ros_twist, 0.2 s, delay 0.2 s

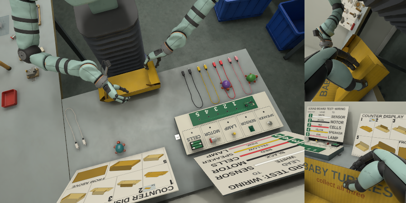R 488 -4 95, 17 70 -69, 98 -4 20, 22, tips 13 16 105, 18 52 105, 4 50 105. L 346 152 47, 25 -28 -93, 4 96 -28, 35, tips 13 -15 105, 18 -63 106, 3 -63 105. Base. Camera 816 71 853, -33 4 -94, 27 96 -6

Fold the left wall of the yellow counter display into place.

right_twist: {linear: {x: -0.012, y: 0.001, z: -0.006}, angular: {x: -0.01, y: -0.19, z: 0.00}}
right_gripper: {position: 0.013}
right_thumb: {thumb_x: 0.000, thumb_y: 0.000, thumb_z: 0.000}
right_index: {index_x: 0.000, index_y: -0.015, index_z: 0.001}
right_middle: {middle_x: 0.000, middle_y: -0.013, middle_z: 0.000}
left_twist: {linear: {x: 0.036, y: 0.015, z: 0.004}, angular: {x: -0.69, y: 0.03, z: 0.01}}
left_gripper: {position: 0.035}
left_thumb: {thumb_x: 0.000, thumb_y: 0.000, thumb_z: 0.000}
left_index: {index_x: 0.000, index_y: 0.000, index_z: 0.000}
left_middle: {middle_x: 0.000, middle_y: 0.000, middle_z: 0.000}
cmd_vel: {linear: {x: 0.000, y: 0.000}, angular: {z: 0.00}}
